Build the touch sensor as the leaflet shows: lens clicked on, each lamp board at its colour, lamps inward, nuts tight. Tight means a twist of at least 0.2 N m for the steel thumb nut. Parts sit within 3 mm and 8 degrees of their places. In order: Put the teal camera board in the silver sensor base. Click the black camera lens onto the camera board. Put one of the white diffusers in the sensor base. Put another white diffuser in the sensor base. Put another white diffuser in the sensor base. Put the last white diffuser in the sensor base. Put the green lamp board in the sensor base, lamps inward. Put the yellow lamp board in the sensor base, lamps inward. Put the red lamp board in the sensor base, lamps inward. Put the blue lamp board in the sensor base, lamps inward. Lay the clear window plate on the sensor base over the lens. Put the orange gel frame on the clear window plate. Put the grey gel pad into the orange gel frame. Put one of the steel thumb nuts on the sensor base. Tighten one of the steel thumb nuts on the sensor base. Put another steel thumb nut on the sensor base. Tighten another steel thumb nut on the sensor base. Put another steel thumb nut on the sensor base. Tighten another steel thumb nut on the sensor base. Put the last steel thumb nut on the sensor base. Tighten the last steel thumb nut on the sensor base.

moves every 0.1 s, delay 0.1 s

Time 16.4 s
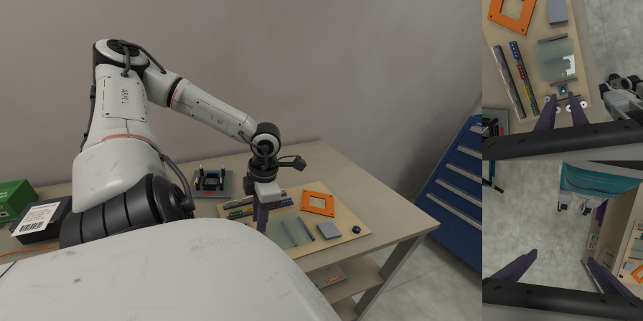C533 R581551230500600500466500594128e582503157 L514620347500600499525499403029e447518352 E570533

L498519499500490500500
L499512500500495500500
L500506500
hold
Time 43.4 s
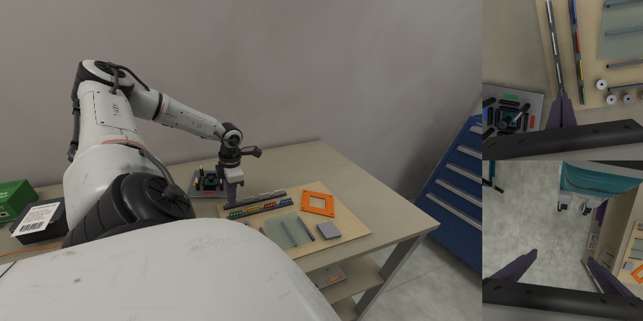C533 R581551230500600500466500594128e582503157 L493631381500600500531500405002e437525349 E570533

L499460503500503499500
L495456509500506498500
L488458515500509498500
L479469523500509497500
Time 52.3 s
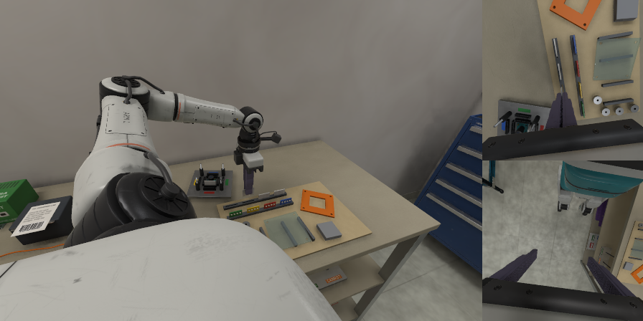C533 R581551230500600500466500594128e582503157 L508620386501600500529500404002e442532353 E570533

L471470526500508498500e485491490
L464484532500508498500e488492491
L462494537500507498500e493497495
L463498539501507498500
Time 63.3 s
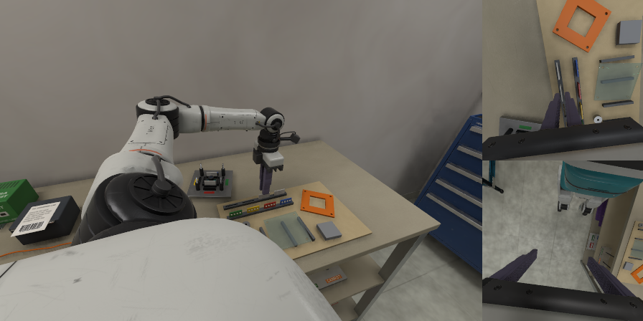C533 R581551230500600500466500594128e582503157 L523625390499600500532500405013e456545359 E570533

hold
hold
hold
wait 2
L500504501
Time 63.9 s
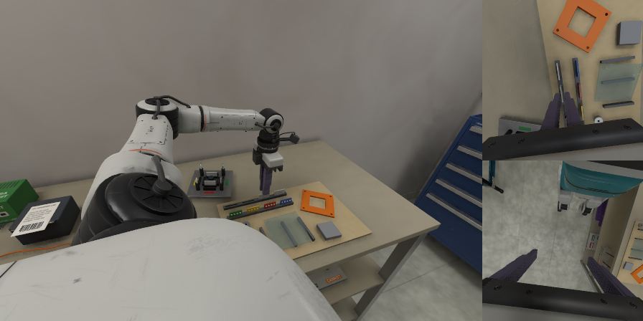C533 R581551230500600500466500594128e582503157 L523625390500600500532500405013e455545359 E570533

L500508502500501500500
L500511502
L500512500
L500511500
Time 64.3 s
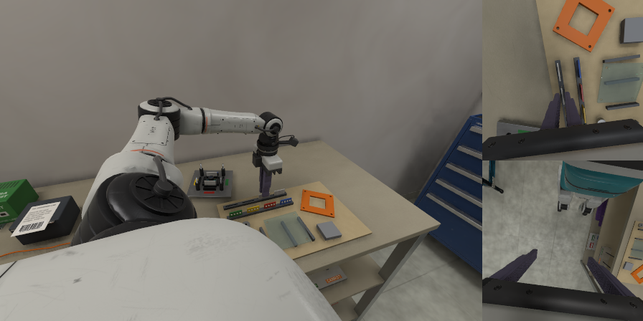C533 R581551230500600500466500594128e582503157 L523629391500600499531499405013e456545359 E570533

L500509501
L500505501
hold
hold
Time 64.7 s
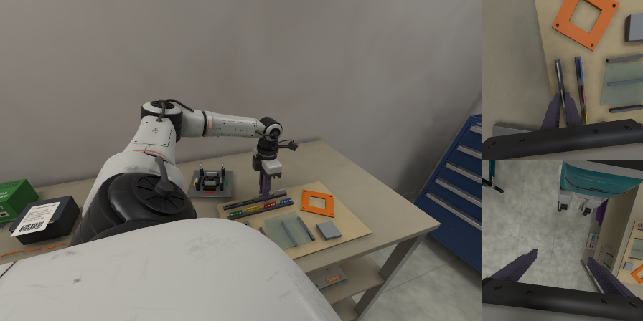C533 R581551230500600500466500594128e582503157 L523632391500600499531499405013e457546359 E570533

L500500500501500500487
hold
hold
hold
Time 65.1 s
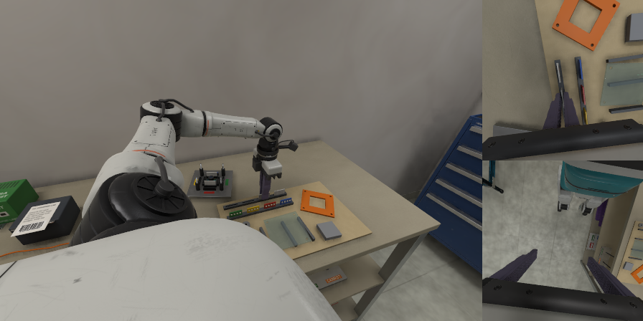C533 R581551230500600500466500594128e582503157 L523632391500600500531500405002e457546359 E570533

L500500501
hold
hold
hold
L500492501500500500500
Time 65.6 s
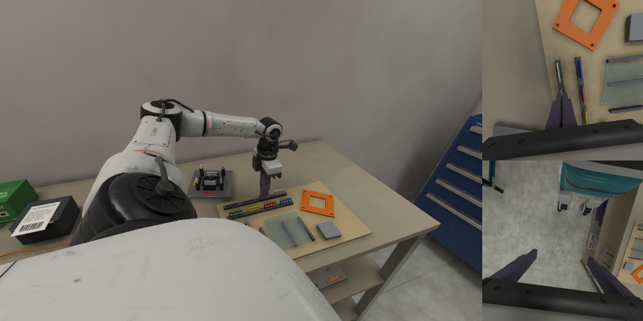C533 R581551230500600500466500594128e582503157 L523632391500600500531500405002e457546359 E570533

L500483501500499500500
L499472501500496500500
L497464500500493500500
L493461502500488499500
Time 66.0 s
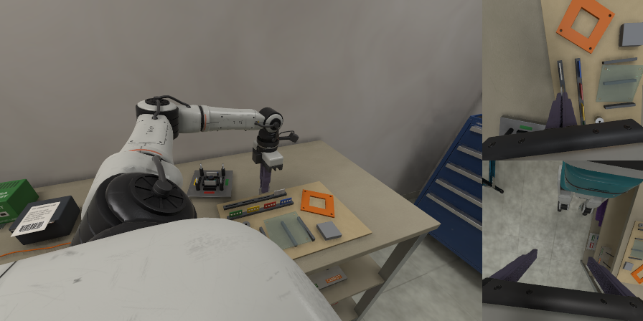C533 R581551230500600500466500594128e582503157 L522622391501600500535500406002e455545359 E570533

L487464505500483499500
L478472508500481499500
L470481511501481499500
L466489513501482498500e475488489
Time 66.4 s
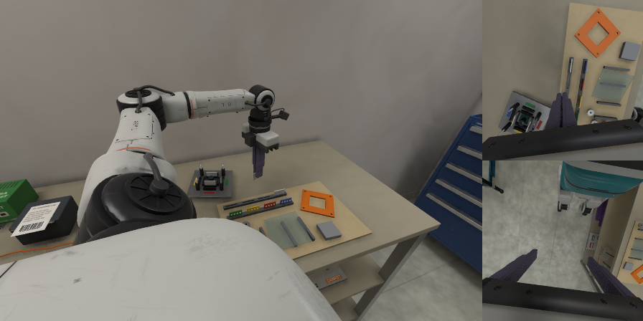C533 R581551230500600500466500594128e582503157 L515608394502600502558500418002e449540357 E570533

L464495514501482499500e478490489
L463497515501481499500
L461499515501481500500
L462499515501481500500
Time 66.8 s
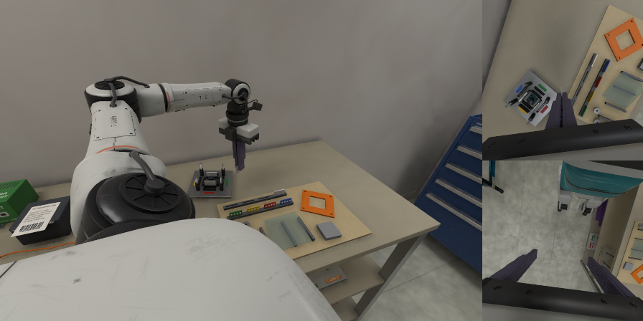C533 R581552230500600500466500594128e582503157 L498606401503600504579500438002e439534352 E570533

L463499515501482500500
L463499515502482499500
L463499514502481499500
L464499514502481500500
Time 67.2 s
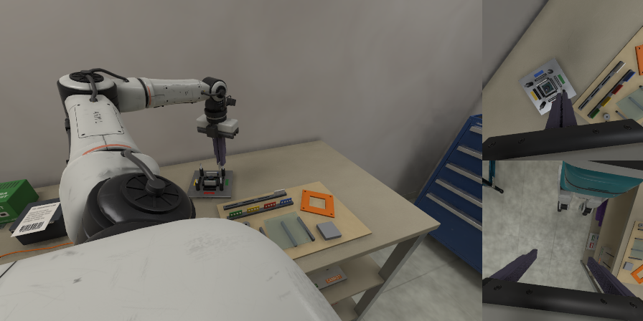C533 R581552230500600500466500594128e582503157 L482606407503600507593500463002e432530347 E570533

L466501514502482500500
L469511512502482500500
L473523511502482500500
L483536509501488500500
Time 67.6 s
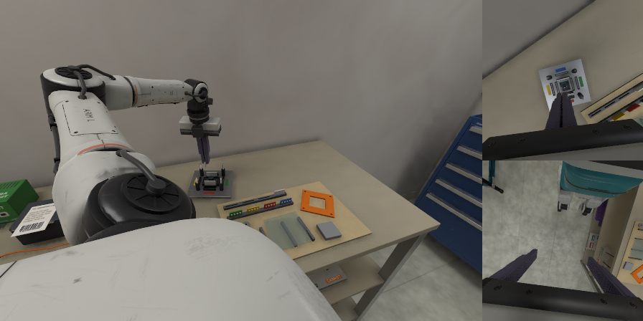C533 R581552230500600500466500594128e582503157 L467609413501599510600500491002e428527343 E570533

L494543505e506511507
L500534502e506511507
L501521500501500501500
L500509499
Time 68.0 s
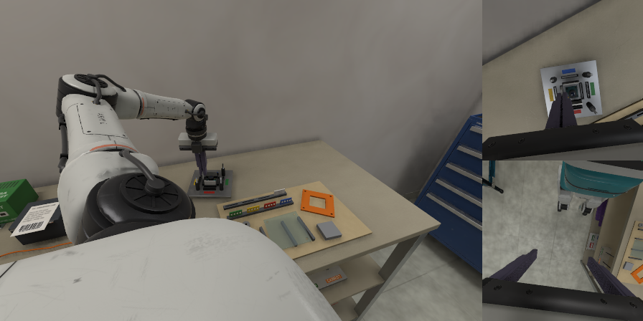C533 R581551230500600500466500594128e582502157 L464624415500599510600500499002e430530345 E570533

L500502500500500500500
hold
hold
hold
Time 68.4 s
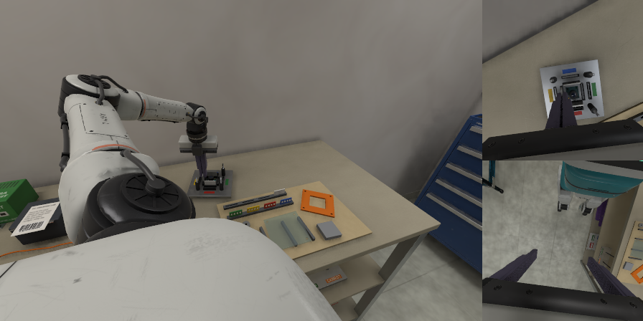C533 R581551230500600500466500594128e582503157 L464625415500599511600500499002e431531346 E570533

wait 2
L500503499
L500507499
L500507500
L500504500
L499503499
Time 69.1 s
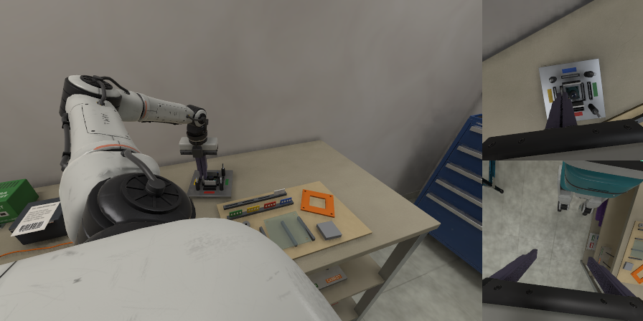C533 R581551230500600500466500594128e582503157 L464628415500599511600500499002e431531347 E570533

L499503498
L499501498
L500500498
L500501498498500500500
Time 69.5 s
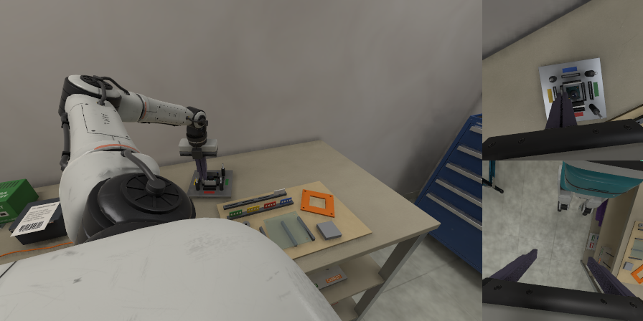C533 R581551230500600500466500594128e582503157 L464628414500599511600500499002e431531346 E570533

L500502498496500500500
L500503499494500500500
L500504499493500500500
L500507499494500500500
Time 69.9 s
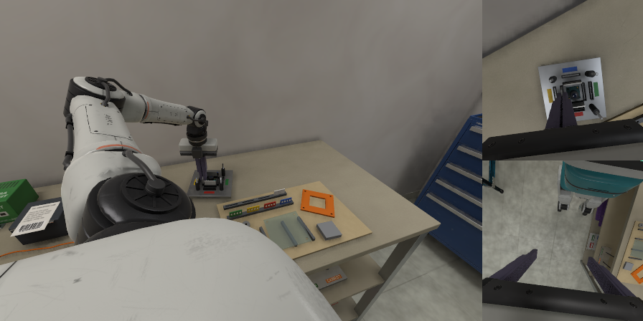C533 R581551230500600500466500594128e582503157 L464629414500600507600500499002e433533348 E570533

L500508499496500500500
L500506499
hold
hold
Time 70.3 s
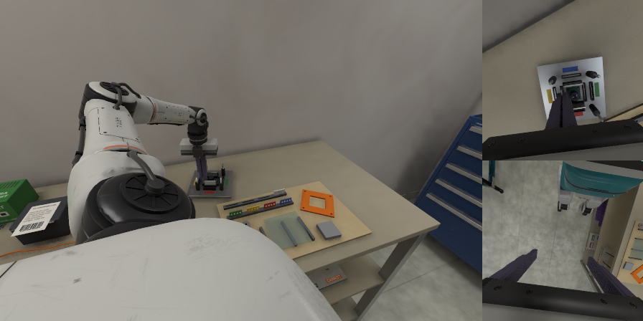C533 R581551230500600500466500594128e582503158 L464630415501600501600499499002e436535351 E570533

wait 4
L501506499499500501514
L501506499499500501507
hold
hold
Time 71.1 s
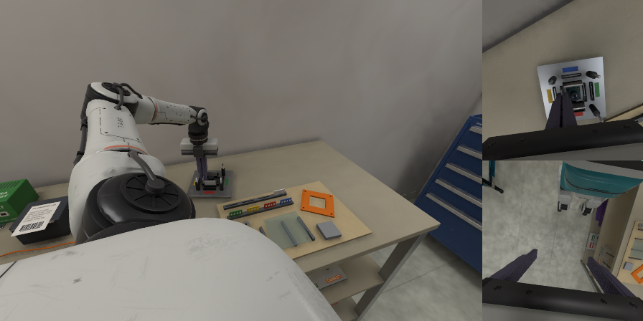C533 R581551230500600500466500594128e582503158 L464630415500600500600500499002e437535351 E570533

hold
hold
L500499500
L500493500
